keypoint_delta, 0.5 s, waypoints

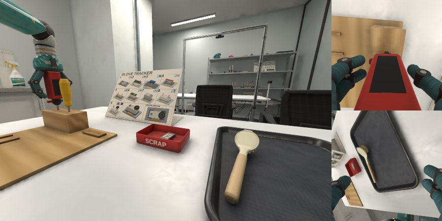R 408 -33 46, -37 77 53, 44 64 -63, 109, tips 0 -64 145, 12 63 146, -12 62 147. L -457 32 503, 5 100 -2, 41 -1 91, 62, tips 0 40 145, 12 -40 146, -12 -39 147. Base. Head 34 12. Camera 930, 0 20 98, 100 0 0

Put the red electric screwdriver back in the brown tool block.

R500500500502503497498497503t500500500i500500500m500499500 L501474500500500505496499497t500501500i500499500m500500500 B500500500 E500500
